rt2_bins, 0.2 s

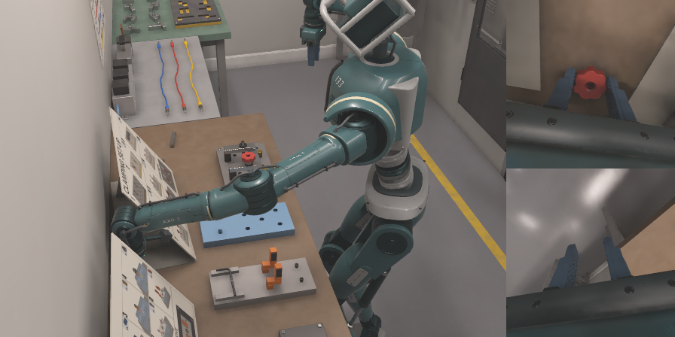R 267 -348 227, 0 0 -100, 15 99 0, 35. L 514 572 21, 0 0 -100, -50 87 0, 40. Base. Camera -68 1483 1108, 24 -78 -58, -96 -27 -3

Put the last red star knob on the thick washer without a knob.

0 128 128 128 128 128 128 173 126 127 140 128 128 128 186 128 128 128
